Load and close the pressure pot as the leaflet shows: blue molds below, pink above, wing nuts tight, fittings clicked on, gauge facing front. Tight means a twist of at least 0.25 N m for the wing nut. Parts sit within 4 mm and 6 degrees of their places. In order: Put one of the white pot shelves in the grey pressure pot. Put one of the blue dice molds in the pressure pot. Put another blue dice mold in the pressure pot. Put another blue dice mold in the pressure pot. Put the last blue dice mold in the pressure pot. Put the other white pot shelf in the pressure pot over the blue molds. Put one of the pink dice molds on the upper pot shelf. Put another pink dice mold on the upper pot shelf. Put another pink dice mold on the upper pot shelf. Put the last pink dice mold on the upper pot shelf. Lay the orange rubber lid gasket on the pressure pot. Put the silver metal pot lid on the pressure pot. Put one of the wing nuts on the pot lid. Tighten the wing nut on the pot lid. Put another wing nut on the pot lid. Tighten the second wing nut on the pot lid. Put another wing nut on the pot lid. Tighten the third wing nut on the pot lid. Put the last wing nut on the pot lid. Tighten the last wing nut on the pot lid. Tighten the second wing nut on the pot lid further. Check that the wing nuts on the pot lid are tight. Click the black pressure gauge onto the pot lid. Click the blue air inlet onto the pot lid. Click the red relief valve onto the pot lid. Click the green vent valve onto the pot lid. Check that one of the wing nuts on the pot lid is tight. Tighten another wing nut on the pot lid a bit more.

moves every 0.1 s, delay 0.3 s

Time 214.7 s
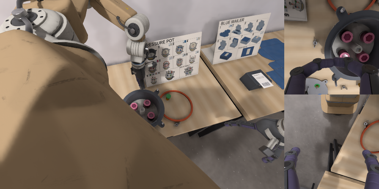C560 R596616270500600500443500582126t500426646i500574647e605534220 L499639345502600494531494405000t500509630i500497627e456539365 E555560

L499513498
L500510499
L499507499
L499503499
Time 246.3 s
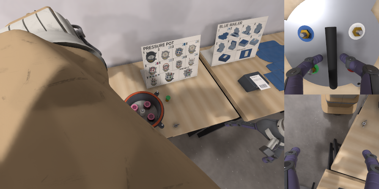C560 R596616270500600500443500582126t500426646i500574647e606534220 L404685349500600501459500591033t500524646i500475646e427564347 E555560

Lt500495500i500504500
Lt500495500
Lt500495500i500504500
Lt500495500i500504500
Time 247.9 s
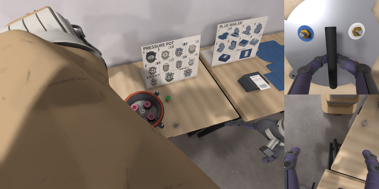C560 R596616270500600500443500582126t500426646i500574647e606534220 L404685349500600501459500591003t500513646i500493647e427563348 E555560

Lt500471481
Lt500474483i500538470
Lt500474483
hold
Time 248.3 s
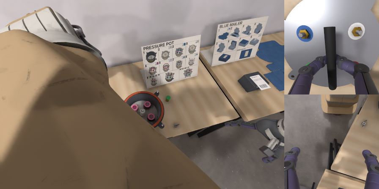C560 R597616269500600500443500582126t500426646i500574647e606534219 L404685349501600500459500591000t500506644i500497645e427564347 E555560

hold
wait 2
L499490499
L500485499
L500483499
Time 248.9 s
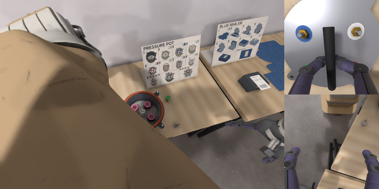C560 R597616269500600500443500582126t500426646i500574647e606534219 L404685349501600501459500591000t500505644i500497645e427564347 E555560

L500479498
L499479499
L499482499
hold
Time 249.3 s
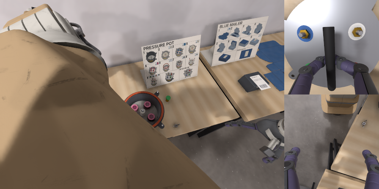C560 R597616269500600500443500582126t500426646i500574647e606534219 L404681349500600501459499591000t500505644i500497645e426560348 E555560

L500493499
hold
hold
L499490498
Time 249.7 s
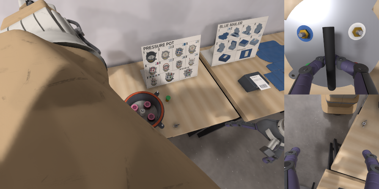C560 R597616269500600500443500582126t500426646i500574647e606534219 L404677349500600501459499591000t500505644i500497645e425555350 E555560

L499486498
L499481499
L501479499
L504475501
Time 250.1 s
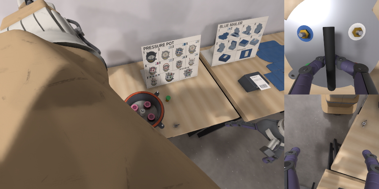C560 R597616269500600500443500582126t500426646i500574647e606534219 L404675349500600501459499591000t500505644i500497645e425552350 E555560

L508472504
L513469506
L519467509
L523466511
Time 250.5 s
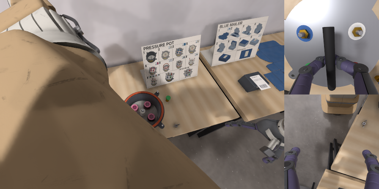C560 R597616269500600500443500582126t500426646i500574647e606534219 L406667350500600501459499591000t500505644i500497645e423542350 E555560

L524466513499501499500
L524467513
L524468512500501500500
L527470511500501500500
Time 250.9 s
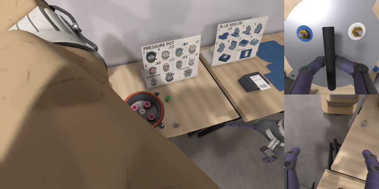C560 R597616269500600500443500582126t500426646i500574647e606534219 L415654355500600501460500592000t500505644i500497645e420527348 E555560

L530473509500501499500
L535477507500502499500
L538482505
L540488502500501500500
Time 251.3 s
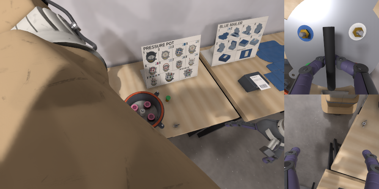C560 R597616269500600500443500582126t500426646i500574647e606534219 L426643360501600501461500592000t500505644i500497645e419518345 E555560

L540492500500502500500
L539494499
L540495498500502500500
L540495497500502500500
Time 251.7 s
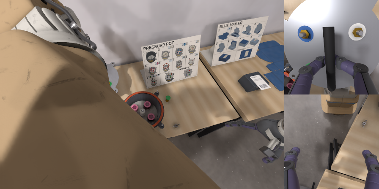C560 R596616269500600500443500582126t500426646i500574647e606534219 L443639362500600501464500593000t500505644i500497645e421519347 E555560

L540494496500502499500
L539494492500502499500
L537494487
L534494482500501500500
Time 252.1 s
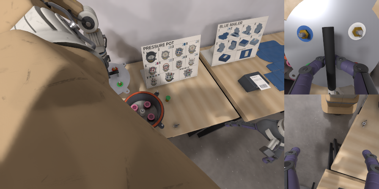C560 R596616269500600500443500582126t500426646i500574647e606534219 L460639362501600500466500594000t500505644i500497645e424528351 E555560

L532494478500502500500
L528495475500502500500
L525496472500502500500
L522496472
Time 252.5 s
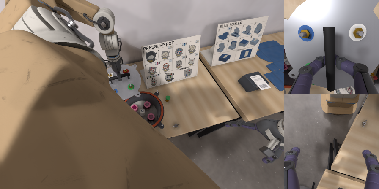C560 R596616269500600500443500582126t500426646i500574647e605534219 L475638355501600500468500595000t500505644i500497645e429540355 E555560

L522496471500501500500e526527506
L523496470500501500500e531522507
L523495470500501500500e537512509
L522495470500502500500e542503510
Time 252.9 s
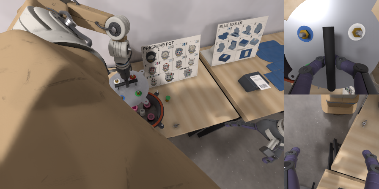C560 R596616269500600500443500582126t500426646i500574647e605534219 L484638345501600500470500595000t500505644i500497645e435549357 E555560

L521496470e545500509
L520496472e545499506
L518496474499501500500e543498503
L516495477e539497501
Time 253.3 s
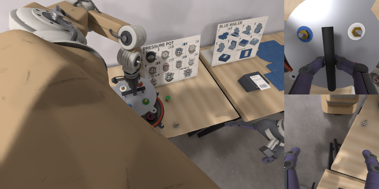C560 R596616269500600500443500582126t500426646i500574647e605534219 L495639331501600501472500596000t500505644i500497645e456557361 E555560

L513494481500501500500i500539469e533497499
L510498486e524498497
L507502489e515499497
L503503494e506499499
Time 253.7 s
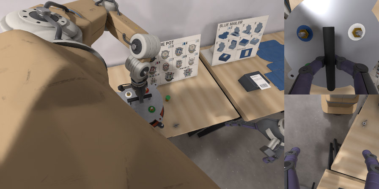C560 R596615269500600500443500582126t500426646i500574647e605534219 L501638323501600500473500596000t500505644i500497645e470556362 E555560

L501503497e502499500
Le500498501
L500496499
hold
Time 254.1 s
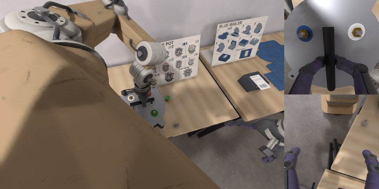C560 R596616269500600500443500582126t500426646i500574647e605534220 L504641320501600501474500596000t500505644i500497645e477557361 E555560

hold
L499495498
hold
hold
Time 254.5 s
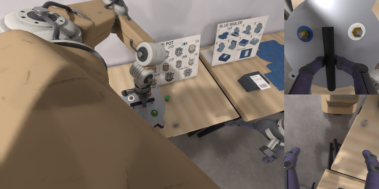C560 R596616269500600500443500582126t500426646i500574647e605534220 L504642320501600500474500597000t500505644i500497645e478557361 E555560

hold
hold
hold
hold
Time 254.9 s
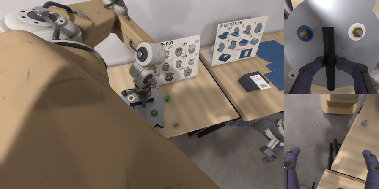C560 R596616269500600500443500582126t500426646i500574647e605534220 L504642320501600500474500597000t500505644i500497645e477557361 E555560

hold
hold
hold
L500495497e503496500
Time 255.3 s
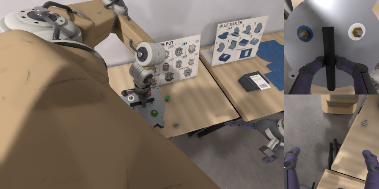C560 R596616269500600500443500582126t500426646i500574647e605534220 L504642320501600500474500597000t500505644i500497645e477557361 E555560

L500496496e504495500
Le503495501
L499495498
hold
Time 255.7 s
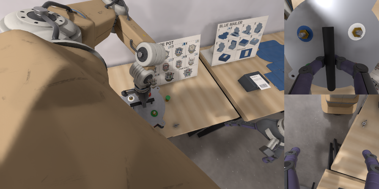C560 R596616269500600500443500582126t500426646i500574647e605534220 L504642320501600500474500597000t500505644i500497645e478557361 E555560

hold
L500496498e501497500
L500497498e502495500
L500498498e502494501
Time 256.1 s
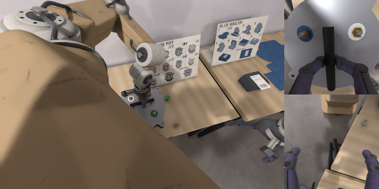C560 R596616269500600500443500582126t500426646i500574647e605534220 L504642319501600500474500597000t500505644i500497645e479556361 E555560

L499499498e501495501
L499499498e501495501
L499498499e502495500
L499498499500501500500e502495501
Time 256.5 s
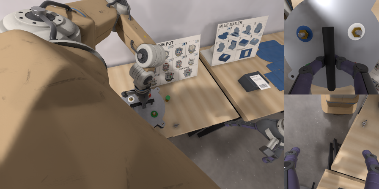C560 R596616269500600500443500582126t500426646i500574647e605534220 L504644319501600500474500597000t500505644i500497645e480555361 E555560

L500498499e502495501
L500498498e501496500
L499498498e499498500
L499498498e499499500
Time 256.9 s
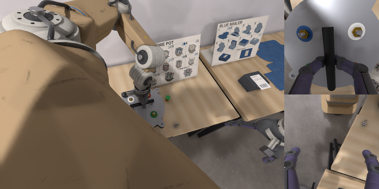C560 R596615269500600500443500582126t500426646i500574647e605534220 L504644319501600500475500597000t500505644i500497645e481554361 E555560

L500498499e499499500
L500497499e499499500
L500497499e499499500
Le499499500
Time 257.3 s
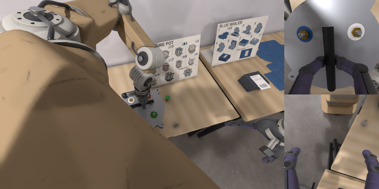C560 R596616269500600500443500582126t500426646i500574647e605534220 L504646319501600500475500597000t500505644i500497645e481554361 E555560

hold
L499496498
hold
hold
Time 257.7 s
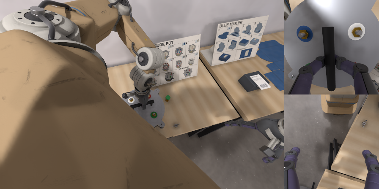C560 R596616269500600500443500582126t500426646i500574647e605534220 L504646320501600500475500597000t500505644i500497645e480555361 E555560

L500496498
L500498498
L500499498
L500499499
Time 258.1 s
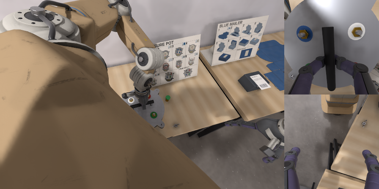C560 R596616269500600500443500582126t500426646i500574647e605534220 L504647319501600500475500597000t500505644i500497645e480555361 E555560

L500499499
L500500499
L500500499
L500500499
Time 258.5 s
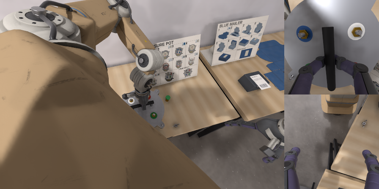C560 R596616269500600500443500582126t500426646i500574647e605534220 L504649320501600500475500597000t500505644i500497645e480556361 E555560

L500501499
L500501499
hold
hold
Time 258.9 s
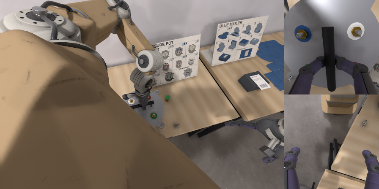C560 R596616270500600500443500582126t500426646i500574647e605534220 L504650320501600500475500597000t500504643i500497645e479557361 E555560

L499503498
hold
hold
Li500538470
